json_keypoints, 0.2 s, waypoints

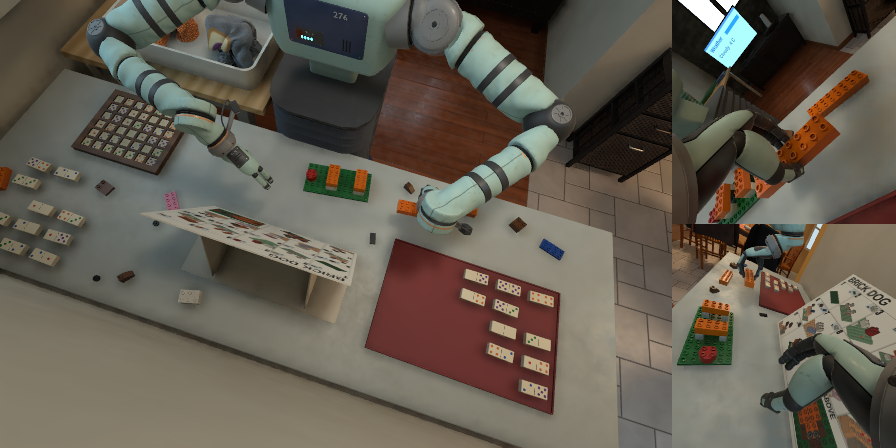R 403 -67 873, -26 15 -95, 52 85 0, 46, tips 12 10 104, 18 68 105, 4 69 105. L 342 352 833, 1 0 -100, 99 11 1, 27, tips 13 -18 104, 18 -57 105, 3 -58 105. Base. Camera 777 199 1597, -39 -6 -92, -30 95 6
{"right": {"points": [433.9, -85.3, 987.6, 386.1, -94.8, 873.1, 420.2, -38.6, 873.1], "thumb": [12.4, 10.2, 104.5], "index": [17.9, 68.3, 105.0], "middle": [3.6, 68.7, 104.9]}, "left": {"points": [340.7, 351.9, 953.1, 365.0, 354.3, 833.3, 318.6, 349.3, 832.9], "thumb": [12.8, -18.1, 104.3], "index": [17.8, -57.0, 105.1], "middle": [3.4, -57.7, 104.7]}, "base": [0.0, 0.0, 0.000]}

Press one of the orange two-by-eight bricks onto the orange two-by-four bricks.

{"right": {"points": [435.0, -85.4, 1013.3, 386.7, -94.8, 899.1, 420.6, -39.2, 898.7], "thumb": [12.6, 9.3, 104.4], "index": [17.9, 68.4, 105.1], "middle": [3.6, 68.9, 104.9]}, "left": {"points": [341.4, 350.8, 979.2, 357.4, 352.6, 859.2, 325.2, 349.2, 859.2], "thumb": [13.8, -34.7, 100.5], "index": [16.8, -46.0, 102.1], "middle": [3.6, -53.0, 103.1]}, "base": [0.6, -0.8, 0.000]}
